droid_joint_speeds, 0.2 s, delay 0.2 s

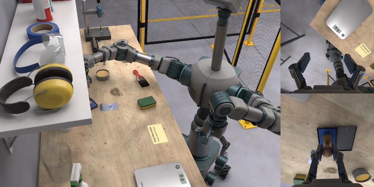R joints 134 62 -111 72 -78 102 -158, 537 -509 71, 0 1 -100, -24 -97 -1, 28. L joints 133 32 -89 72 -68 115 -135, 543 207 220, 0 0 -100, 0 -100 0, 96. Torso joints 205. Camera 1238 383 1025, -62 -46 -64, -61 79 2

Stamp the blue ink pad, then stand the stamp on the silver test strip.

[0.07, -0.05, 0.05, -0.07, 0.01, 0.12, -0.01, 0.80, 0.00, 0.00, 0.00, 0.00, 0.00, 0.00, 0.00, 0.00, 0.000]
